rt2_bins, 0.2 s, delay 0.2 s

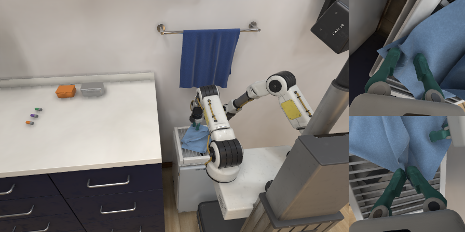R 445 103 681, 23 33 -91, 95 13 29, 2. L 552 169 612, 1 0 -100, -95 -31 0, 23. Camera -406 436 1523, 76 -10 -64, -12 -99 1

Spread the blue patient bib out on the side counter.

0 128 128 128 128 128 128 240 127 128 128 128 128 128 119
